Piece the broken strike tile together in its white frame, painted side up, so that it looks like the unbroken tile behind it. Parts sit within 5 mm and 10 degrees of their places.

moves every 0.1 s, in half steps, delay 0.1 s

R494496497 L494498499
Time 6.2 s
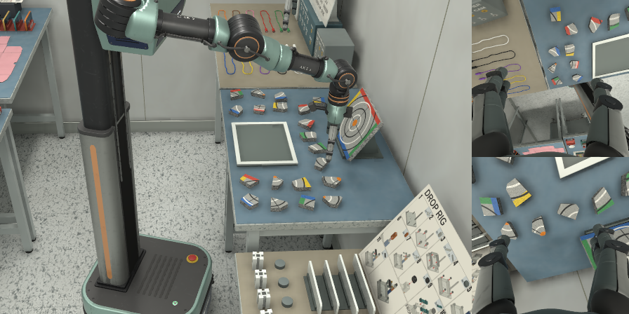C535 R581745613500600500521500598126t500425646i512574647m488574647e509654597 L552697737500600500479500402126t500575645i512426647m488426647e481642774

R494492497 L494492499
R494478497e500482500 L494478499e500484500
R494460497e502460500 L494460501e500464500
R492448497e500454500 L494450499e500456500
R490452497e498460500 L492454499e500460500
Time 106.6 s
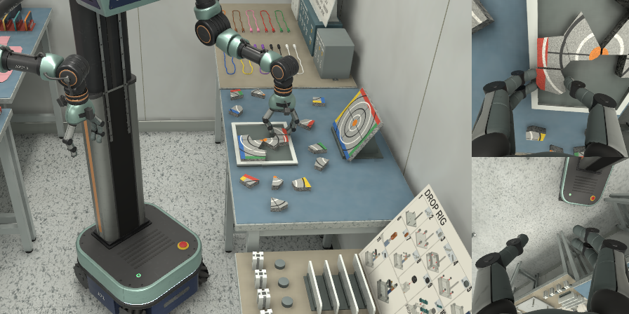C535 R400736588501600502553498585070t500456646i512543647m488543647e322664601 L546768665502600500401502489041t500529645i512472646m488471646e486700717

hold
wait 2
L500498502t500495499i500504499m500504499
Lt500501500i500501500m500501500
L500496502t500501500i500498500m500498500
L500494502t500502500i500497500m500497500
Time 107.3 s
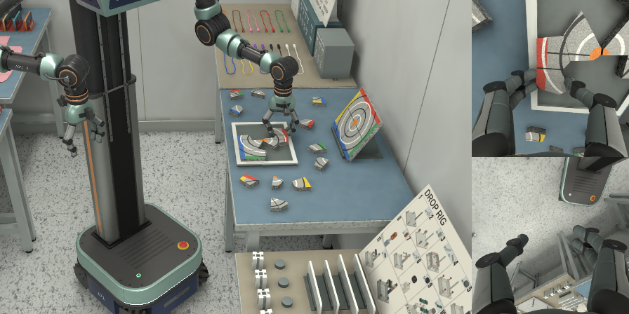C535 R400736588501600502553498585070t500456646i512543647m488543647e322664601 L546768665502600500401502489043t500531646i512472646m488471646e486700717

L500484502t500503500i500496500m500496500
L501476506500498500500t500504500i500495500m500496500
L513472524500486500500t500504500
L529476549500470500500
L551486580500448500500
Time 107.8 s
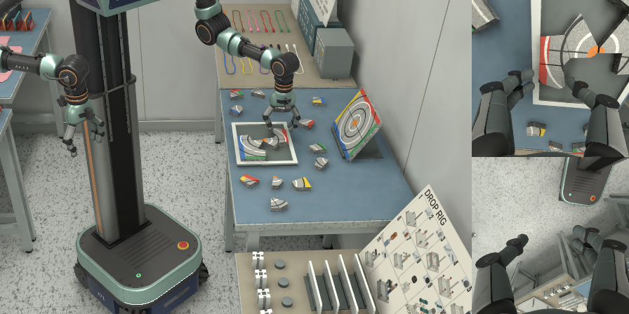C535 R400736588502600502553498585070t500456646i512543647m488543647e322664601 L547764666502600501401502486051t500535645i512467646m488467646e487700718

L564496601500434502500m500499500
L572498614498426502500
L570498614498426500500
L570498614500426498500
L572498614500424500500
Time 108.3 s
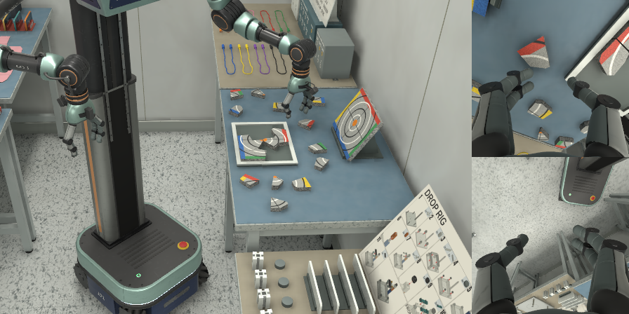C535 R400735588501600502553498585070t500456646i512543647m488543647e322664601 L564763690501600501424501435054t500536645i512466646m488466646e500692737

L572496612500424500500
L569498607500428498500
L561502596500436498500
L548506582500448498500
L534510558500462498500
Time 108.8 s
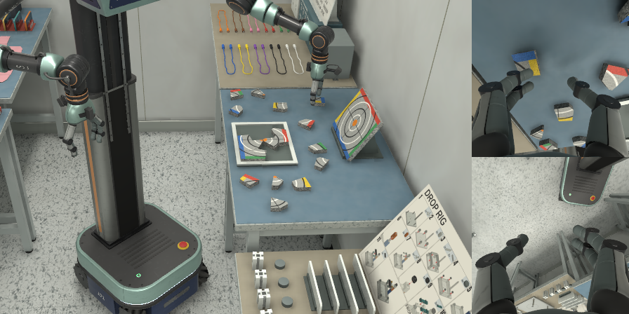C535 R400735588501600502553498585070t500456646i512543647m488543647e322664601 L584763720500600501483501401054t500536645i512466646m488466646e513680746

L519510535500476500500
L508504515500490500500
hold
L498498502
hold
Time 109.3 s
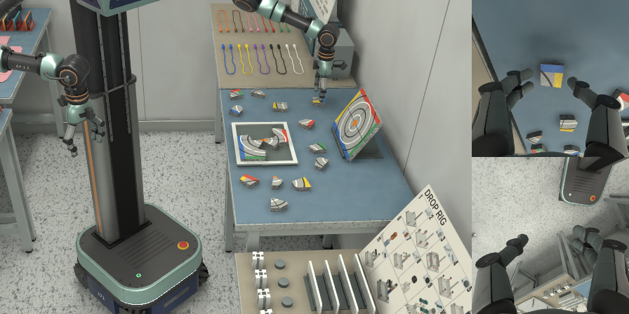C535 R400735588501600502553498585070t500456646i512543647m488543647e322664601 L588765726500600501498501400054t500536645i512466646m488465646e516679744

hold
hold
hold
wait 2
L498514500
L496528497
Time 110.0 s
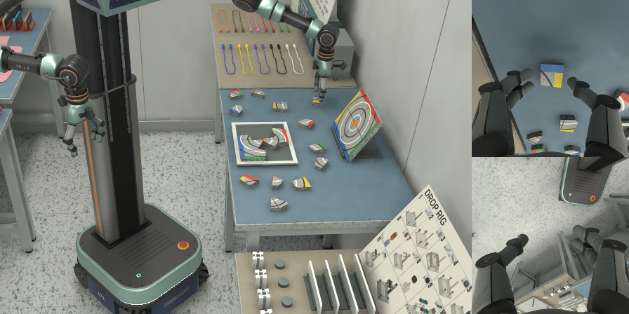C535 R400735588501600502553498585070t500456646i512543647m488543647e322664601 L588765726500600501498501400054t500536645i512466646m488466646e516679744

L496528497
L498518500
L498508502
hold
hold
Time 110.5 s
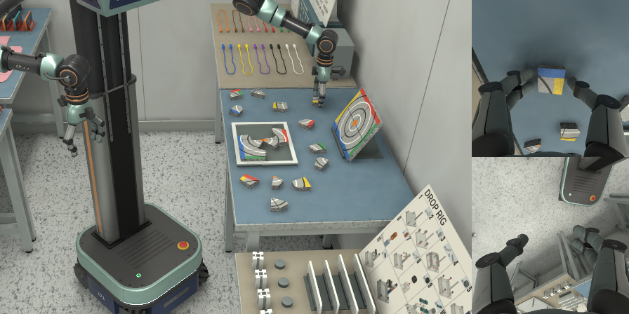C535 R400735588501600502553498585070t500456646i512543647m488543647e322664601 L588771726500600501498501400054t500536645i512466646m488466646e516680740

Lt500496500i500504500m500504500
Lt500488500i500511500m500512500
Lt500488500i500511500
Lt500499500i500501500m500501500
Lt500496498i500502499m500502499
Lt500492497i500506498m500506498
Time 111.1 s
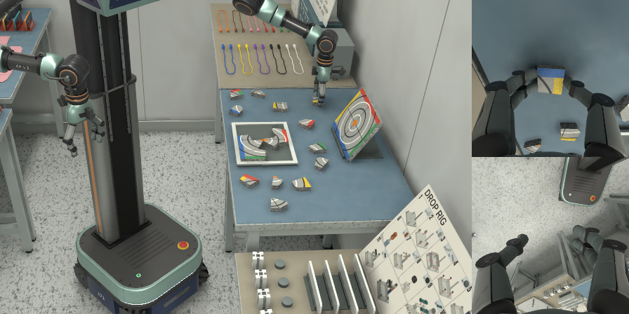C535 R400735588501600502553498585070t500456646i512543647m488543647e322664601 L588771726500600501498501400040t500529646i512472646m488472647e516680740

Lt500489497i500508498m500508498
hold
Lt500490498i500508499m500508499
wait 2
L500476502m500508498
L498456500500502498500
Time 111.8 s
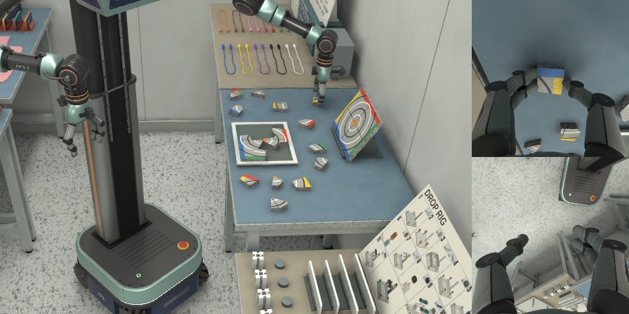C535 R400735588501600502553498585070t500456646i512543647m488543647e322664601 L588770726500600501498501400037t500527645i512473646m488473647e516680741

L483450489500520498500
L461458476500542500500
L439472459500568502500
L423488446500588502500
L414498439500598502500
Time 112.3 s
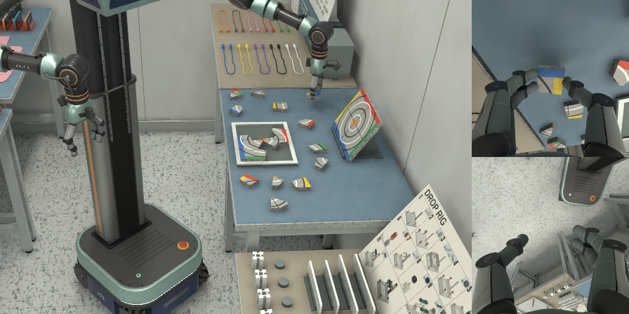C535 R400735588501600502553498585070t500456646i512543647m488543647e322664601 L577761718501600502455502411037t500527645i512473646m488474646e508681753

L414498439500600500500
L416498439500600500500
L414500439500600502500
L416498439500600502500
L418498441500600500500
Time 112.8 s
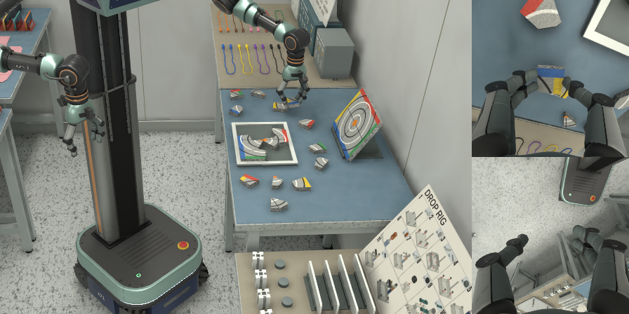C535 R400735588501600502553498585070t500456646i512543647m488543647e322664601 L557761704502600501404502471037t500527645i512473646m488474646e498686755

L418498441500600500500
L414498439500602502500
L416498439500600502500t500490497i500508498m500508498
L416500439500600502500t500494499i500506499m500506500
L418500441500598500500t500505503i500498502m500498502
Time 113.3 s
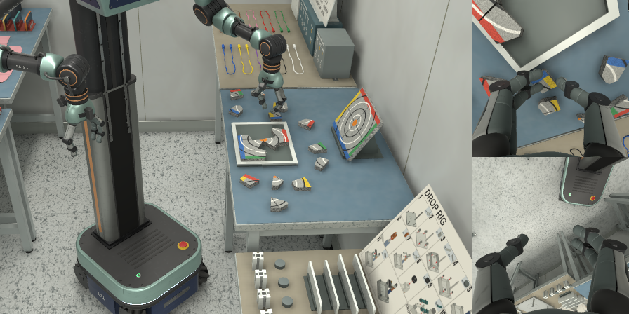C535 R400735588501600502553498585070t500456646i512543647m488543647e322664601 L533761687501600499423502564017t500516642i512482645m488482644e478697745

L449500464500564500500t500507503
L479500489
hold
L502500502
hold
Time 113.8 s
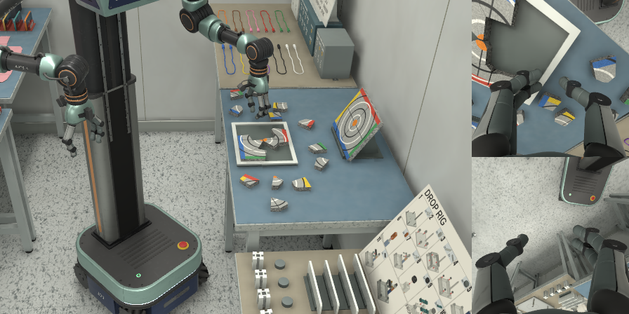C535 R400735588502600502553498585070t500456646i512543647m488543647e322664601 L526761683501600499444502583027t500522645i512479647m488479646e471699741

hold
L498488500t500502500i500498500m500498500
L498476502t500510500i500490500m500489500
L500472502t500513500i500487500m500486500
L500474502
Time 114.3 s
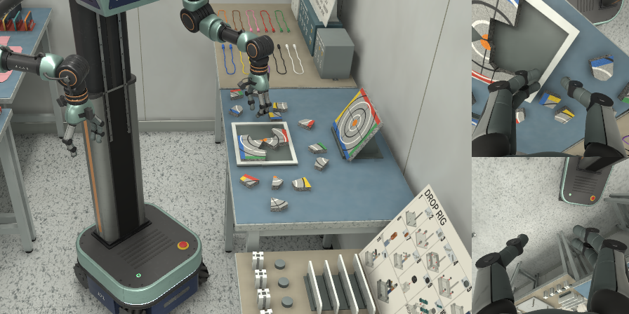C535 R400736588502600502553498585070t500456646i512543647m488543647e322664601 L526758682501600499444502583037t500528645i512474647m488474647e471699741

L502482502
L500492502
hold
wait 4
L502500502
hold
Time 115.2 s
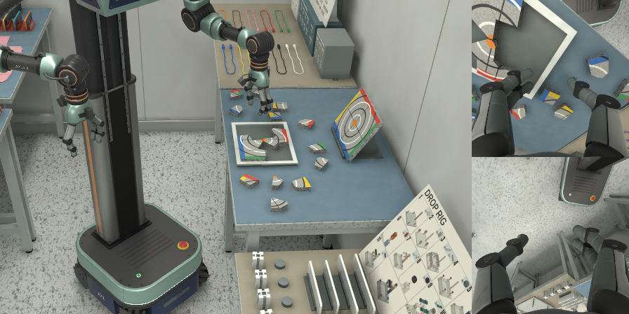C535 R400735588502600502553498585070t500456646i512543647m488543647e322664601 L526756682501600499444502583054t500536645i512466647m488465646e472699742

hold
hold
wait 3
L509504509500482500500
L519510519500460500500
L534518527500434500500
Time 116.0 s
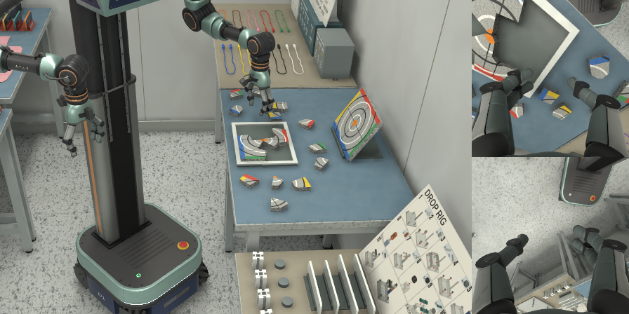C535 R400736588502600502553498585070t500456646i512543647m488543647e322664601 L528757683501600499437502578054t500536645i512466647m488465646e473698742

L545524535500414500500
L549526538500404500500
L549524536500406498500
L542518531500418498500
L534514527498430498500
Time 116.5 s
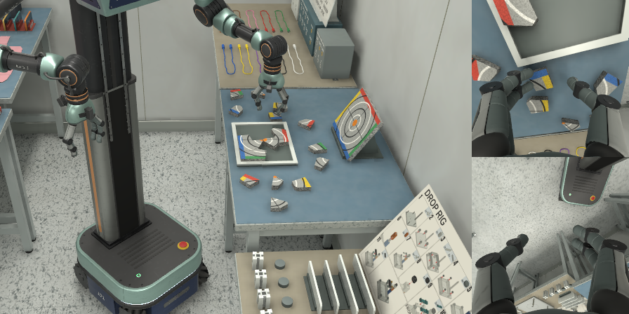C535 R400735588501600502553498585070t500456646i512543647m488543647e322664601 L540763692502600501400502507054t500536645i512466647m488465646e484695748

L523510520498450500500
L514508512500470500500
L507506507500484500500
hold
hold
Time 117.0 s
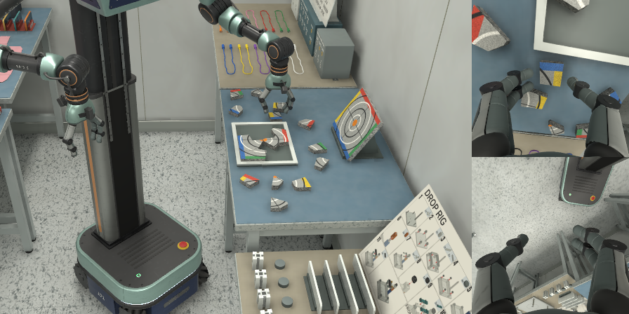C535 R400735588501600502553498585070t500456646i512543647m488543647e322664601 L544766695501600500402501480054t500536645i512466647m488465646e487693749

hold
hold
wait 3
L498514500
L498528498500502500500
L498528500
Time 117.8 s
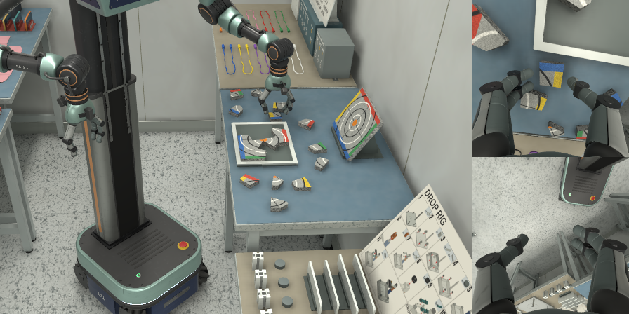C535 R400735588502600502553498585070t500456646i512543647m488543647e322664601 L544769695501600500402501480054t500536645i512466647m488465646e486694747

L500518500
hold
hold
hold
Lt500492500i500509500m500508500
Lt500488500i500512500m500512500
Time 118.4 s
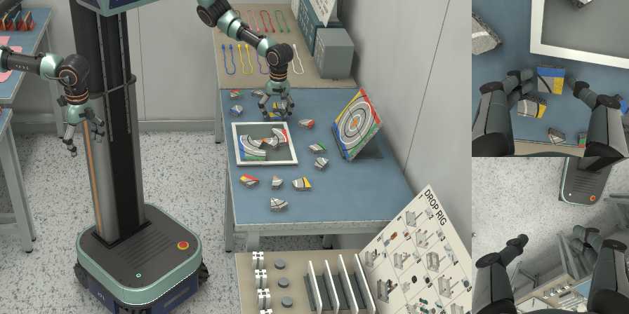C535 R400735588501600502553498585070t500456646i512543647m488543647e322664601 L544771695502600500402502481053t500536645i512466647m488465646e485695746

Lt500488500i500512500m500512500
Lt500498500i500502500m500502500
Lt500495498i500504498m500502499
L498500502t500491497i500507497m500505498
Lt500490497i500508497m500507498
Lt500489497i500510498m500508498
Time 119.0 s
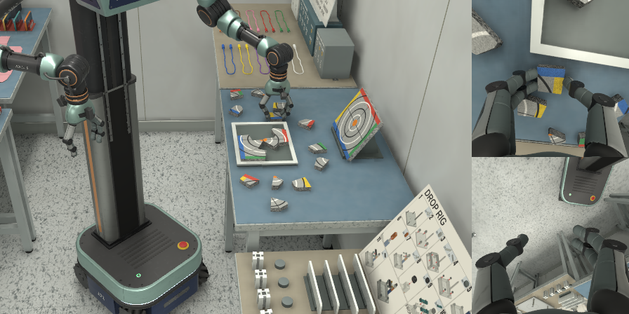C535 R400735588501600502553498585070t500456646i512543647m488543647e322664601 L544771695502600501402502481038t500527645i512473647m488473646e485695746

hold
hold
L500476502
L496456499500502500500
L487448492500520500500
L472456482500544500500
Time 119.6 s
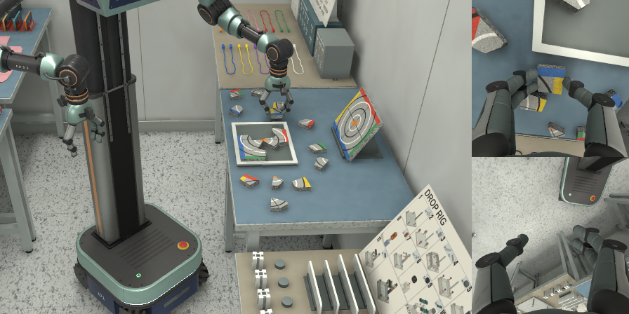C535 R400735588501600502553498585070t500456646i512543647m488543647e322664601 L543764694502600500401502486027t500522644i512478646m488477645e486694749

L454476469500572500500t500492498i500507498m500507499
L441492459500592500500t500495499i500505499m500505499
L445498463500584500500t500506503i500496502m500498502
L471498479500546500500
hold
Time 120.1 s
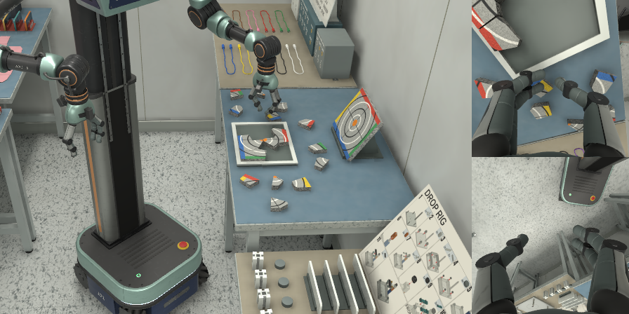C535 R400736588502600502553498585070t500456646i512543647m488543647e322664601 L532761686502600499411502546022t500520644i512481646m488481646e476697744

L502500502
L502500502500500500500t500502500i500497500m500498500
L500492502t500510500i500490500m500490500
L498482500t500514500i500486500m500486500
L498474502
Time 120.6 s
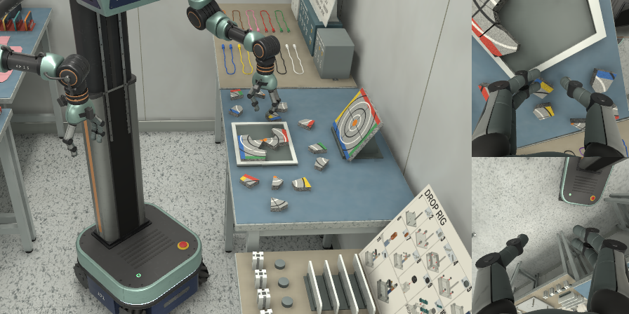C535 R400735588501600502553498585070t500456646i512543647m488543647e322664601 L532760686502600499411502546036t500527645i512474647m488475647e476697744

L498474502
L500480502t500502500
hold
hold
hold
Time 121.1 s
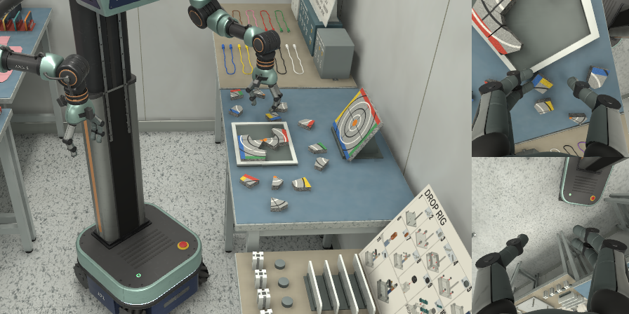C535 R400735588501600502553498585070t500456646i512543647m488543647e322664601 L532756686502600499411502546054t500536645i512465647m488465647e478697746

hold
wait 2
L505504507500484500500
L512510512500466500500
L522518517500446500500
L527522520498432500500
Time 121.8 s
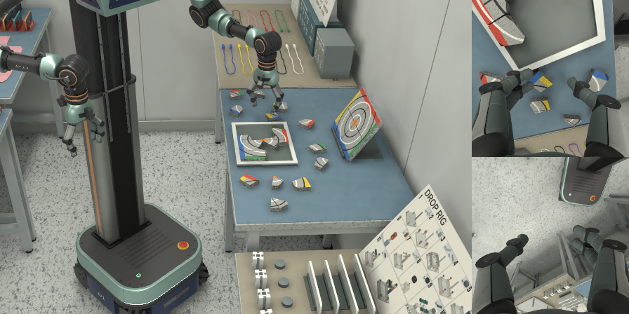C535 R400735588502600502553498585070t500456646i512543647m488543647e322664601 L534757687502600500405502532054t500536645i512465647m488465647e479696746

L531526525498422500500
L529524525500422500500
L525520522500432500500
L520514517500442500500
L514510512500460500500
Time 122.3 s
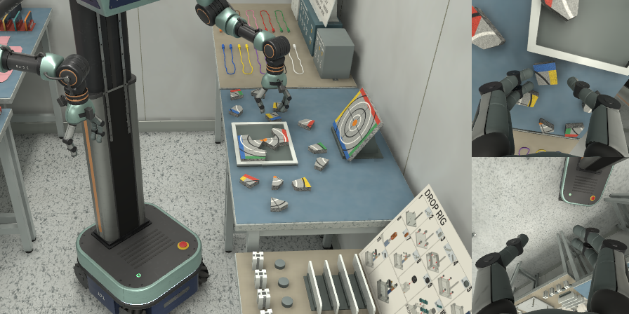C535 R400735588501600502553498585070t500456646i512543647m488543647e322664601 L542764693501600501407501464054t500536645i512465647m488465647e485694748

L509508507500476498500
L503506505500488498500
hold
hold
hold
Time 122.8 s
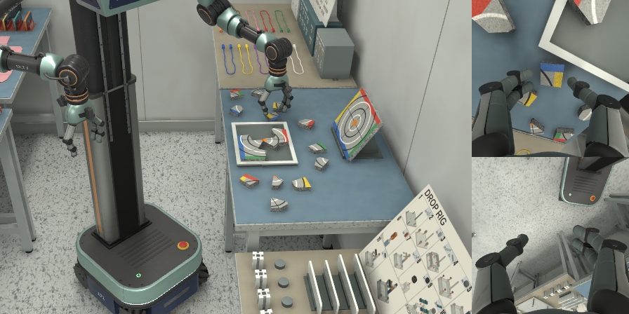C535 R400735588501600502553498585070t500456646i512543647m488543647e322664601 L543765694502600501412502453054t500536645i512465647m488465647e485694748

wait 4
L498514502
L498528502
L498528500
L498518500
L500508502498502500500
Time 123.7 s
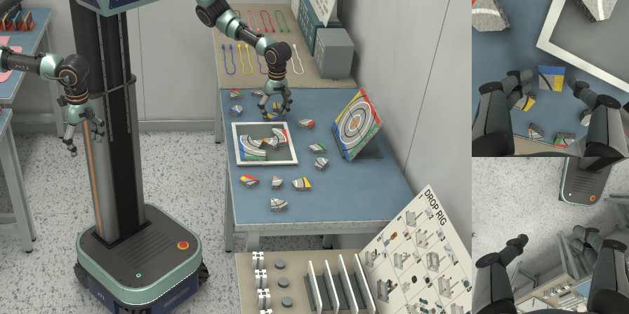C535 R400735588502600502553498585070t500456646i512543647m488543647e322664601 L543770694502600501411502454054t500536645i512465647m488465647e484695745

L500502502
L500500502500500500500
hold
Lt500496500i500504500m500504500
Lt500488500i500512500m500512500
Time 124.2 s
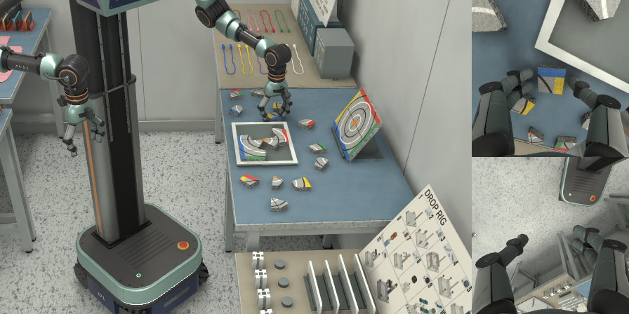C535 R400735588501600502553498585070t500456646i512543647m488543647e322664601 L543771694502600501411502454054t500536645i512465647m488465647e484695745

Lt500488500i500512500m500512500
Lt500499500i500501500m500501500
Lt500497499i500502499m500501499
L498498502t500493497i500505498m500505498
Lt500490497i500508498m500508498
hold
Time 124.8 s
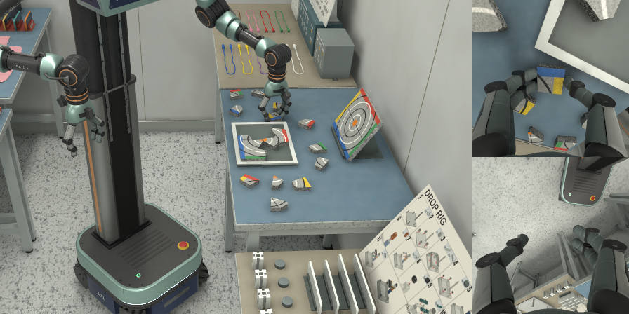C535 R400735588501600502553498585070t500456646i512543647m488543647e322664601 L543771694502600501411502454038t500527645i512473646m488473646e484695745

Lt500490498i500509499m500508499
hold
Li500508498
L500494502m500508498
L500476502
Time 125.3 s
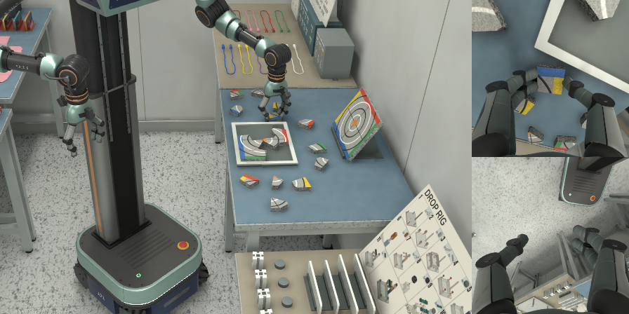C535 R400735588501600502553498585070t500456646i512543647m488543647e322664601 L543771694502600501411502454037t500527645i512474647m488474647e484695745

L498458500500504500500
L489452494500520500500
L478458487500542500500
L465474477500568500500
L454490467500588500500
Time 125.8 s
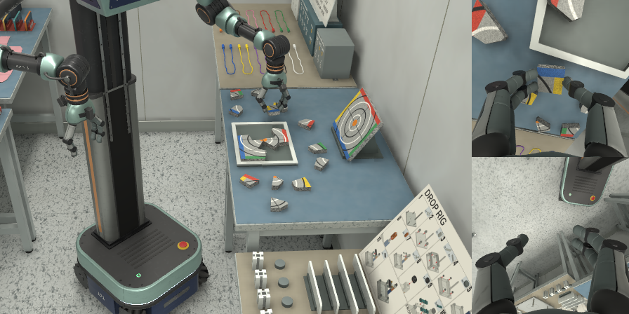C535 R400735588501600502553498585070t500456646i512543647m488543647e322664601 L540762692502600501404502473037t500527645i512474646m488474646e484694748

L447498464500598502500
L449498464500598502500
L449498464500600500500
L449500464500600500500
L448500466500600500500
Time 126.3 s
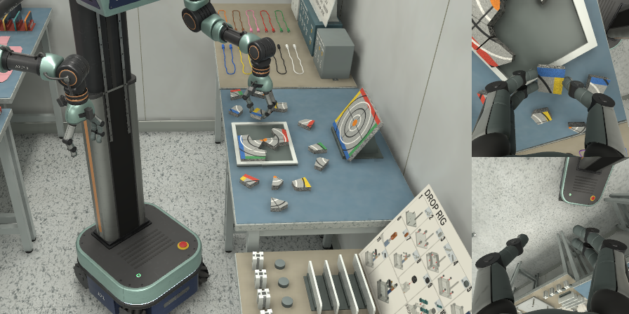C535 R400735588501600502553498585070t500456646i512543647m488543647e322664601 L527761683502600499417502556037t500527645i512474646m488474646e472699742

L450500466500598500500
L456502469500588500500
L463506474500574500500
L474510482500554500500
L485510492500534500500
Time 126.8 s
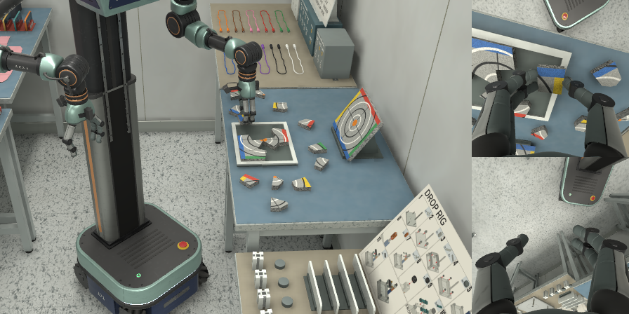C535 R400736588502600502553498585070t500456646i512543647m488543647e322664601 L515763675501600498482502598037t500527645i512474646m488474646e458701731

L494504497
L498500502500504500500
hold
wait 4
L500500500
L501500496
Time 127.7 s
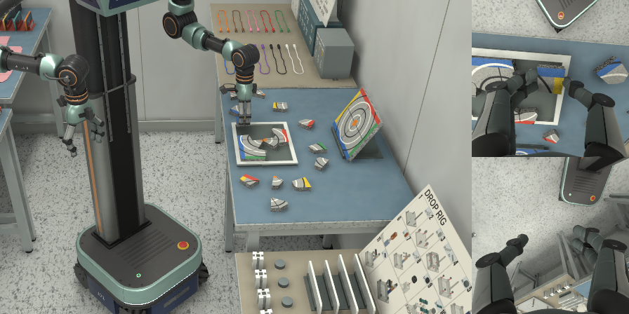C535 R400736588502600502553498585070t500456646i512543647m488543647e322664601 L514764674500600498489502599037t500527645i512474646m488474646e457701730

L501500496
L500504498
L500510502
L500512502
L501510504
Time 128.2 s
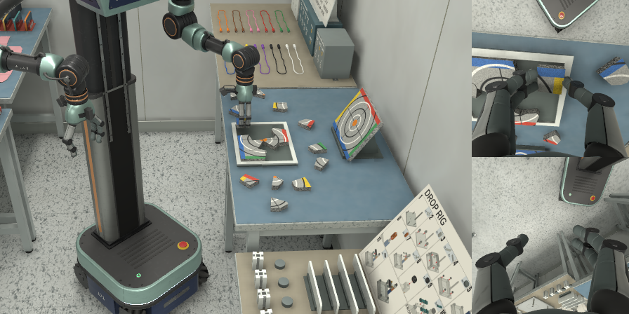C535 R400736588502600502553498585070t500456646i512543647m488543647e322664601 L514765673500600498489502599037t500527645i512474646m488474646e457701729

L502510502
L500510502
L498506502
L495502503
L497502504
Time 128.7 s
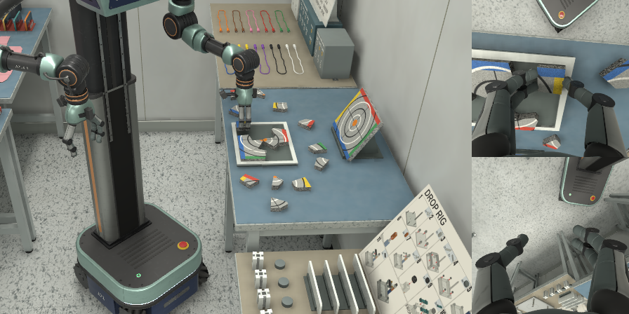C535 R400736588502600502553498585070t500456646i512543647m488543647e322664601 L514768673500600498489502599037t500527645i512474646m488474646e457701729

L497502504
L499502504
hold
L500500502
hold
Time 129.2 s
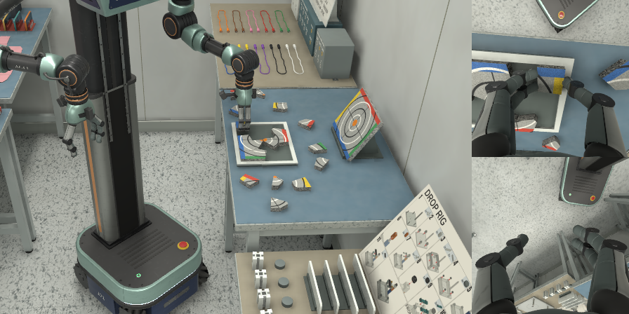C535 R400736588502600502553498585070t500456646i512543647m488543647e322664601 L514769674500600498489502599037t500527645i512474646m488474646e457701729

hold
Lt500492498i500506499m500506499
Lt500497499i500502499m500502499
L498496502t500501500i500499500m500499500
Lt500502500i500498500m500498500
L500486502t500503500i500497500m500497500
L499474506500504500500t500504500i500496500m500496500
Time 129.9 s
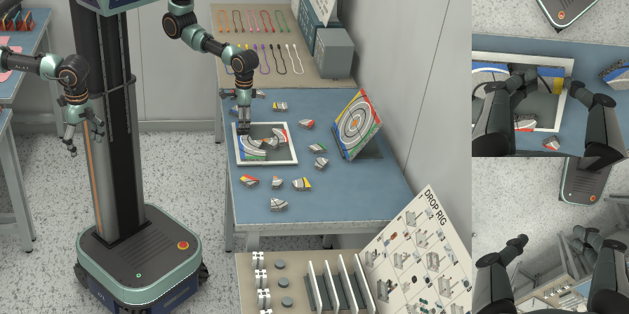C535 R400736588502600502553498585070t500456646i512543647m488543647e322664601 L514768674500600498489502599041t500529645i512472646m488472647e456701729

L496472526500518500500t500511500i500489500m500489500
L492478553500534500500t500511500i500489500m500489500
L487486587500558500500
L484496609500574502500
L482504607500572502500
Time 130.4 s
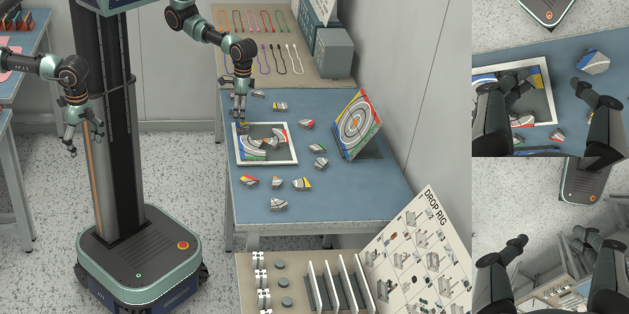C535 R400736587502600502553498585070t500456646i512543647m488543647e322664601 L512763689500600499527502596064t500541645i512460646m488460647e459696749

L484508591500560502500
L491510561500544500500
L494510538500528500500
L498506516500512500500
L499502506
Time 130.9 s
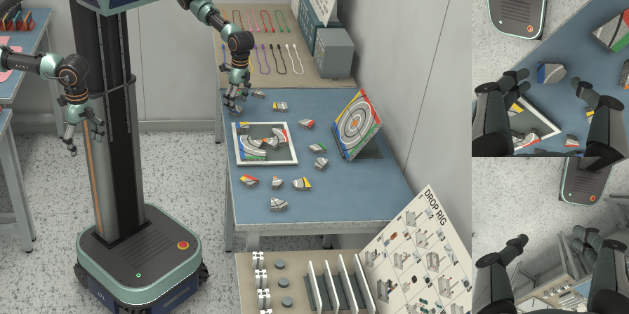C535 R400735588502600502553498585070t500456646i512543647m488543647e322664601 L510765704499600499558502581065t500541645i512460646m488460647e463687765

hold
hold
hold
hold
hold
L500516500
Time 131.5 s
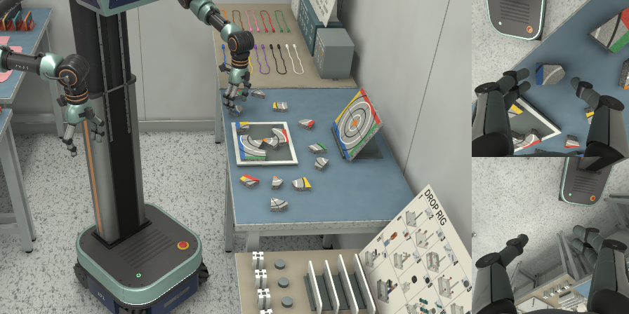C535 R400735588502600502553498585070t500456646i512543647m488543647e322664601 L510765704499600499559502581065t500541645i512460646m488460647e463687766

L500530502
L500530502
L500520500
hold
L500502500
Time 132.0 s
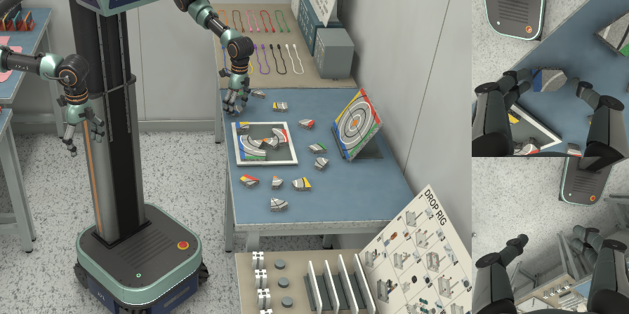C535 R400735588502600502553498585070t500456646i512543647m488543647e322664601 L510771704499600499558502581065t500541645i512460646m488460647e461689763

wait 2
Lt500491500i500508500m500508500
Lt500488500i500512500m500512500
Lt500488500i500512500m500512500
Lt500498500i500502500m500502500
Lt500495499i500503499m500502499
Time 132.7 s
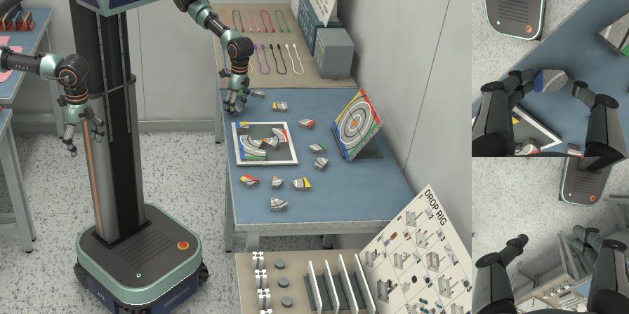C535 R400735588502600502553498585070t500456646i512543647m488543647e322664601 L510771704499600499558502581049t500533645i512467646m488467646e461689763

Lt500490497i500506498m500505498
Lm500506498
Lt500488498i500509499m500509499
Lt500489498i500510499
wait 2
L500478500
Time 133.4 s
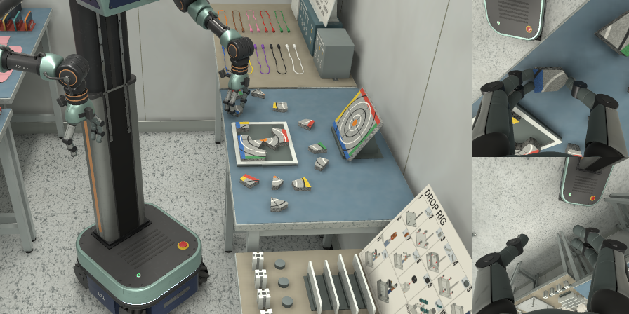C535 R400735588502600502553498585070t500456646i512543647m488543647e322664601 L510771704499600499558502581048t500532645i512467647m488468647e461689763

L501458496500502500500
L503450478500514500500
L509458455500530500500
L516474421500548500500
L520488396500564500500
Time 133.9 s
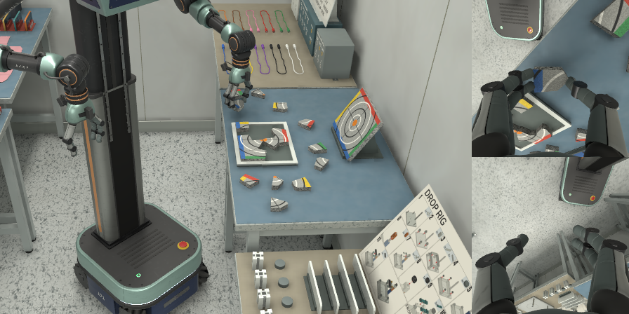C535 R400735588502600501553498585070t500456646i512543647m488543647e322664601 L511762696499600499573502568048t500532645i512467647m488468647e461693756

L519498384502570500500
L519500386502570500500
L517502401500562500500
L514506419500552500500
L510508447500536500500
